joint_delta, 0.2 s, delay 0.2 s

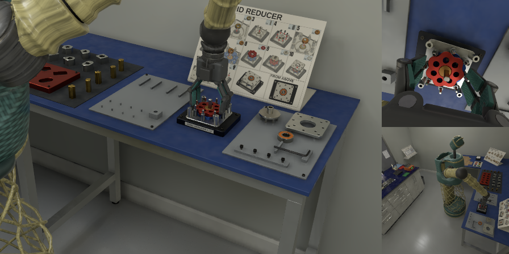R joints 129 27 22 113 -64 -39 36, 679 -226 55, 0 0 -100, 25 -97 0, 87. Torso joints 705. Base. Camera -329 -1062 722, 64 58 -50, 69 -72 5

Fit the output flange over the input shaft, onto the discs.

R530527517486528449455462 B500500500
